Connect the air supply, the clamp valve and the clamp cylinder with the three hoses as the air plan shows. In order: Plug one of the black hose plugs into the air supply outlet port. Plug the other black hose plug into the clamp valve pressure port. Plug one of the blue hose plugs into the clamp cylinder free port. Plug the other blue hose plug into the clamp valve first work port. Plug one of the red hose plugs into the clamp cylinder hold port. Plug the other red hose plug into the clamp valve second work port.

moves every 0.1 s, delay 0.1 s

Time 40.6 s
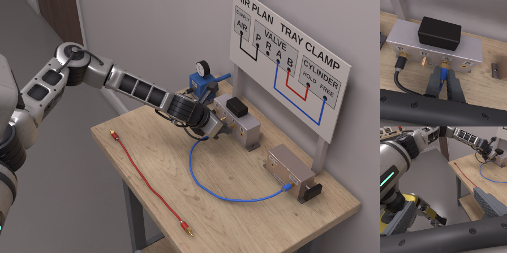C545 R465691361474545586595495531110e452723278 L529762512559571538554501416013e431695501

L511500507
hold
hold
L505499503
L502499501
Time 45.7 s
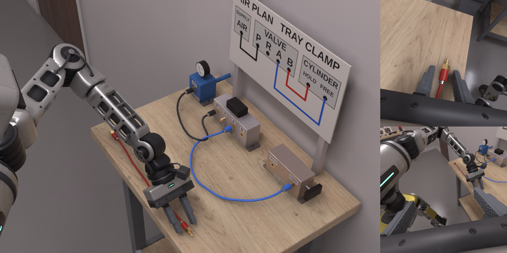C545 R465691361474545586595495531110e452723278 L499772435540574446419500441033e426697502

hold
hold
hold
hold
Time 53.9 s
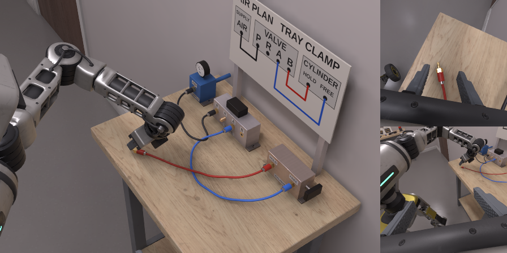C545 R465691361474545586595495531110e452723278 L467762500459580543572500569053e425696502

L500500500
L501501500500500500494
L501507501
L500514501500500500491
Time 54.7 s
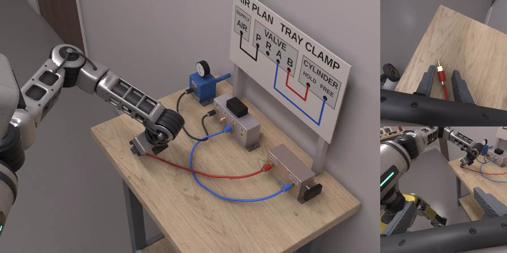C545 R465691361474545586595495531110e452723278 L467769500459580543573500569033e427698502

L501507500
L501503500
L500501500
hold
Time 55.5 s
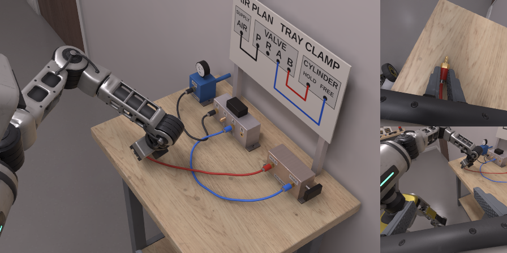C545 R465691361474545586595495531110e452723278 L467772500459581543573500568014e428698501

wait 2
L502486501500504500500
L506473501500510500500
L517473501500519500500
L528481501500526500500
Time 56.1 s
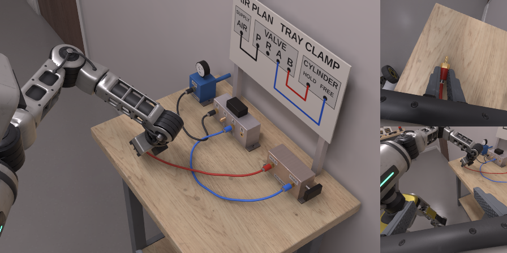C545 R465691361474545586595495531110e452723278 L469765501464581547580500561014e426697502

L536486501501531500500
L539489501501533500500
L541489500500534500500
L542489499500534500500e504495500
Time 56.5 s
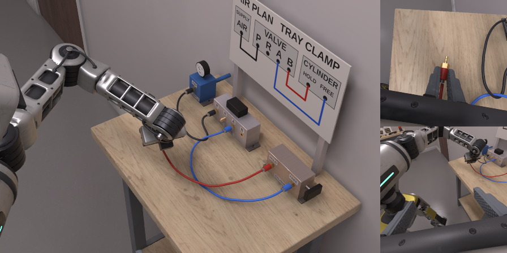C545 R465691361474545586595495531110e452723278 L484759501489580559598500519014e429696501

L542493498500534499500e502496500
L541497498500534499500e500498500
L541501498500534500500e500500500
L541504497500534500500e500500500
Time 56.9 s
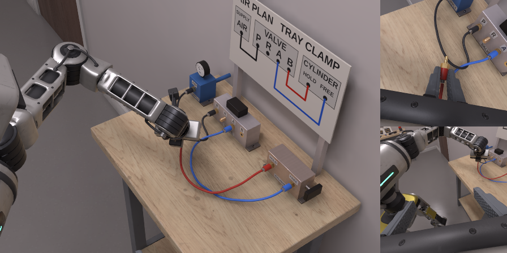C545 R465692361474545586595495531110e452723278 L500756500515580558597500475014e429695501

L540506496500534500500
L539506496500533499500
L537506498499529499500
L533507500499524500500
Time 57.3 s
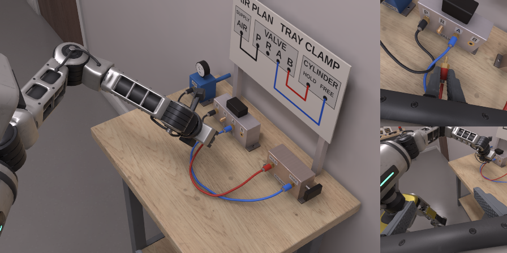C545 R465691361474545586595495531110e452723278 L519759498543580542569500428013e431695500

L527510505500515500500
L521511509500507499500
L511508507
hold
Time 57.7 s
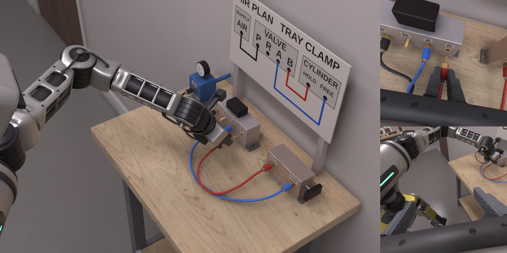C545 R465691361474545586595495531110e452723278 L530762501551580532554500416013e435696499

hold
L500500500
hold
L501500501
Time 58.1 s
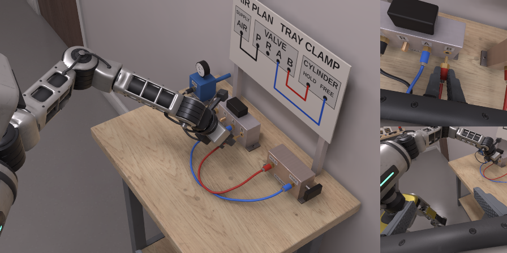C545 R465691361474545586595495531110e452723278 L530763501551580532554500416013e436696499

L502500503
L504500504
L506500504
L506500503e506496498
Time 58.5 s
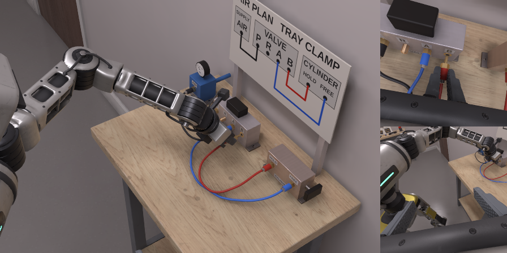C545 R465691361474545586595495531110e452723278 L531763502551580532554500416013e436697498

L505500503
L504500503
L502500502500500500500
hold
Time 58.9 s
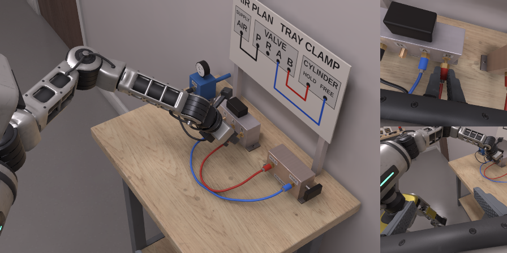C545 R465691361474545586595495531110e452723278 L533763503550580532554500416013e438696497

hold
L504500503
L507500505
L508500506
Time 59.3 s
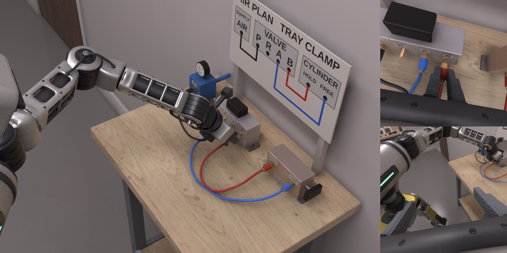C545 R465691361474545586595495531110e452723278 L534763503550581532554500416013e439696497

L507500505
L509500507
L511500507
L510500507
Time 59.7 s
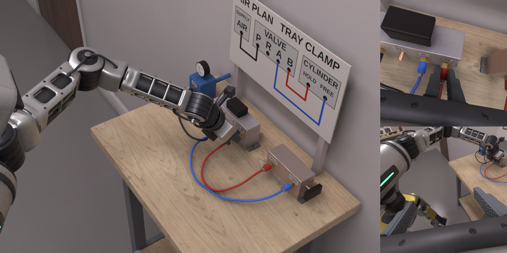C545 R465691361474545586595495531110e452723278 L535763504550581531553500415013e441696496

hold
L505500504
L502500502
L500500501
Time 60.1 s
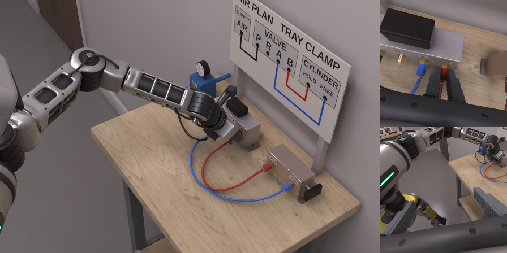C545 R465691361474545586595495531110e452723278 L535763504549581532554500416013e440696496

L498499499
L498499499
L498499499
hold
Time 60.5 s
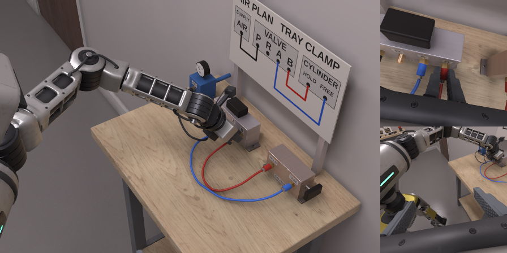C545 R465692361474545586595495531110e452723278 L535763504551580532553500415013e440696497

hold
L499499500500500500517
L500499500
L500499500
L500499500
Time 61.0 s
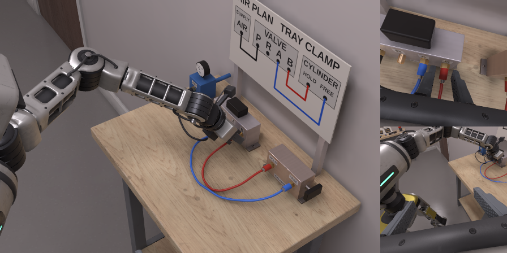C545 R465691361474545586595495531110e452723278 L535762504551580532553500415030e440696497

L500498500
L499495500500500500503
L494487496
L487478491500500500513
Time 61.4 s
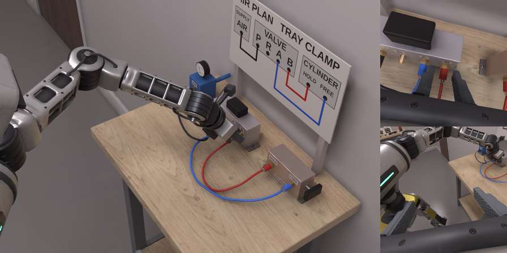C545 R465692361474545586595495531110e452723278 L534760504551580532553500415033e438695497

L479472487501500499500
L473471484502500497521
L467469480503500495500
L462468478504500494520
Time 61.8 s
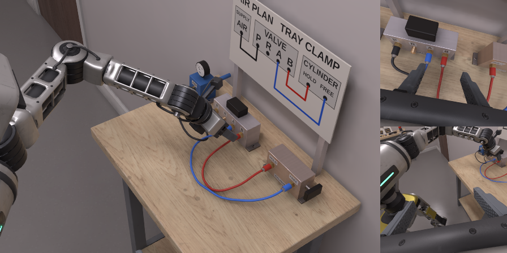C545 R465691361474545586595495531110e452723278 L523747497554577534553500415067e426694502

L461469477505500493500
L463471478505500493514
L467474480504500494500
L472477483503500495508
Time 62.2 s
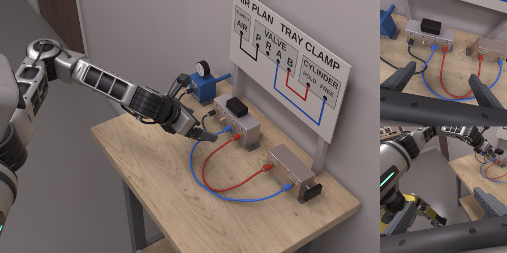C545 R465691361474545586595495531110e452723278 L509736488561569538553500415102e415695504

L478482487502500497500
L483487491502500498500
L491494495
L497498498
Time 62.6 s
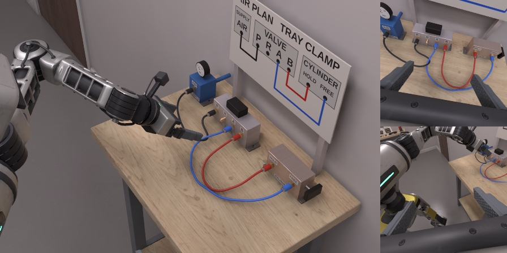C545 R465691361474545586595495531110e452723278 L500728483564565540553500415110e407695505

hold
hold
hold
hold
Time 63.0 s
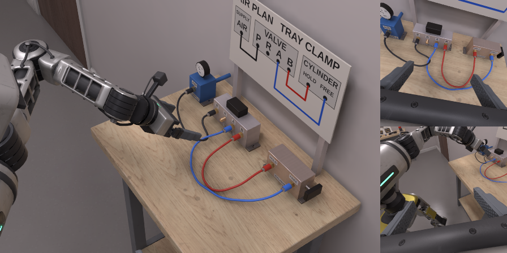C545 R465691361474545586595495531110e452723278 L499728483564565541553500415110e407696505

hold
hold
hold
hold
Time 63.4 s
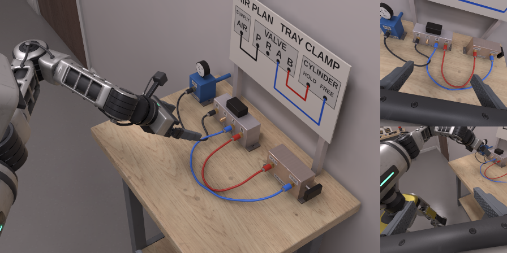C545 R465691361474545586595495531110e452723278 L499728483564565541553500415110e407696505

done
